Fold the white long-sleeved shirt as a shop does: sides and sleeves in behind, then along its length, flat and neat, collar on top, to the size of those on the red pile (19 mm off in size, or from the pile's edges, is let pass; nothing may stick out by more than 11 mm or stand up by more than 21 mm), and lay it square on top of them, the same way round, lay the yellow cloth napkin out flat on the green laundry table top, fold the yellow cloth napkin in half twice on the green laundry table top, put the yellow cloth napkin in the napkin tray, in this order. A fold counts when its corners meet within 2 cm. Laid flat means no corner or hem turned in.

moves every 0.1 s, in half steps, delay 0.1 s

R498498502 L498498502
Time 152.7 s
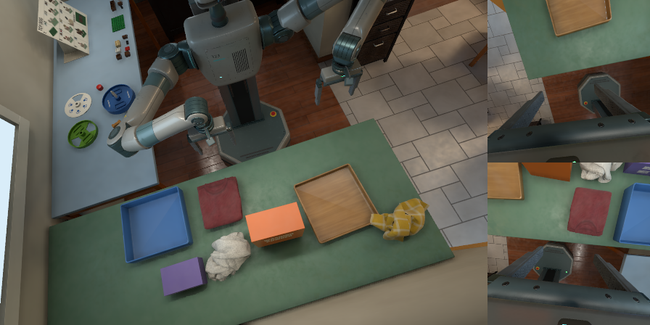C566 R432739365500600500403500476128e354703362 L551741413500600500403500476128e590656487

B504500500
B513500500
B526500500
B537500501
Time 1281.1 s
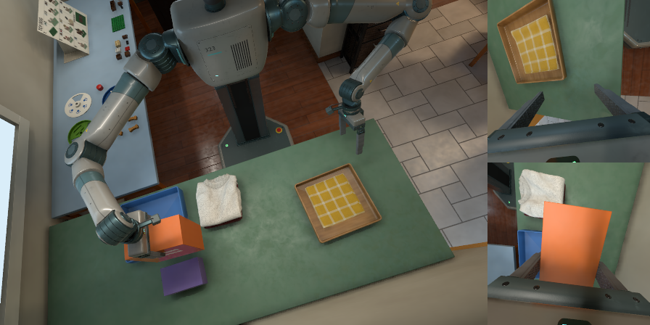C566 R388732275500600500523501403100e334683339 L570781380512593464471538588128e615690465

R580488493
R580492497
R580494501
R578494505
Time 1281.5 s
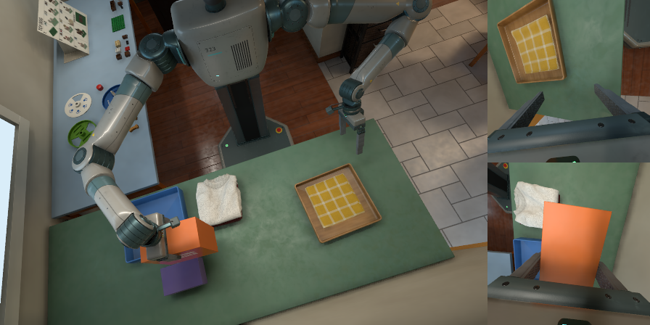C566 R402733273500600500523500403100e344683334 L570781380512592464471538588128e615690465

R578492509e555502476
R576492513
R573494515
R573496517
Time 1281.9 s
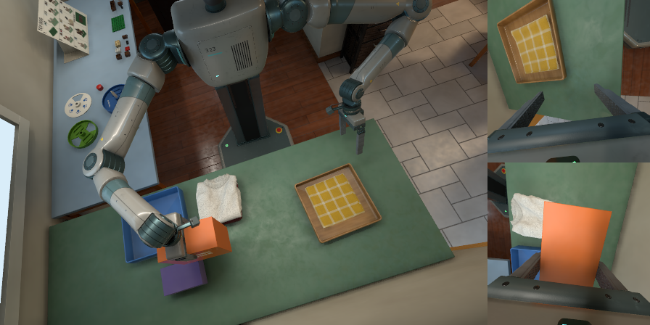C566 R415734274499600500523500403100e353684330 L570781380512592464471538588128e615690466

R575498521e553504482
R575498523
R575498525
R573498523
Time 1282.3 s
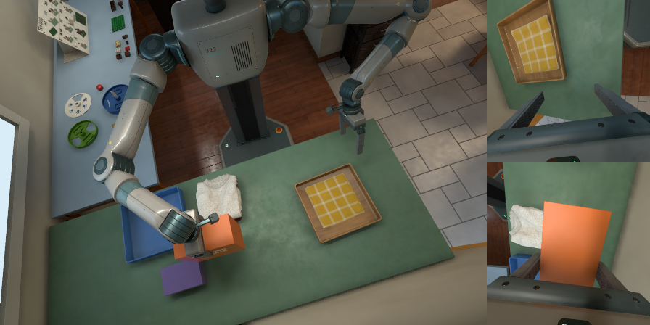C566 R429736276499600500523500403100e361686327 L570781380512592464471538588128e615690466

R575502523
R573504519
R575506517e564506488
R573506517
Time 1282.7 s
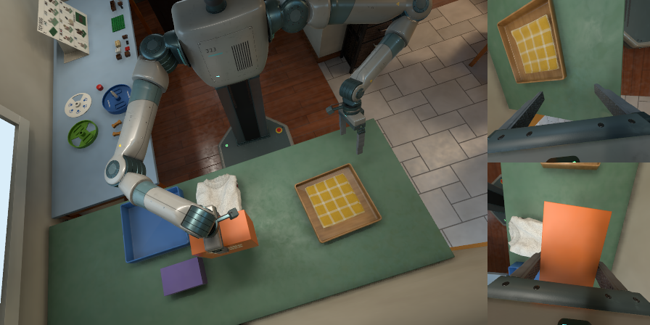C566 R442739279499600500523500403100e371688324 L571781380512592464471538588128e615690466

R573504519
R571504521
R571506521e564504494
R573508525
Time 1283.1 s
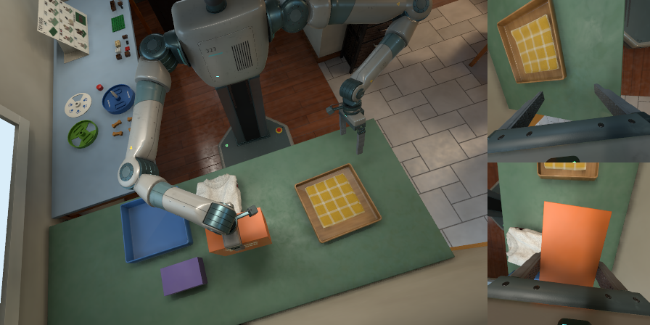C566 R455742282499600500523500403100e381689323 L571781380512593464471538588128e615690466

R577510527
R579512529
R579514527
R575518527
